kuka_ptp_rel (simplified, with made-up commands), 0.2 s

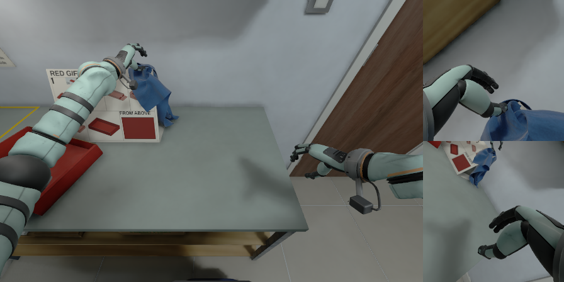R joints 108 108 -112 144 48 -32 69, 424 -242 951, 23 12 -97, 84 48 26, 39, tips 13 14 105, 18 65 105, 4 66 105. L joints 69 45 -27 63 55 -17 12, 803 254 1080, 79 -23 -57, -55 15 -82, 31, tips 13 -17 104, 17 -61 105, 3 -61 105. Torso joints 195. Base. Head 0 36. Camera 178 0 1314, 68 0 -73, 0 -100 0

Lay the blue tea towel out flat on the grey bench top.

R: GRIP(39.3)
L: PTP_REL {A1 0.67, A2 -0.01, A3 -0.38, A4 -0.53, A5 0.45, A6 -0.06, A7 -0.17}
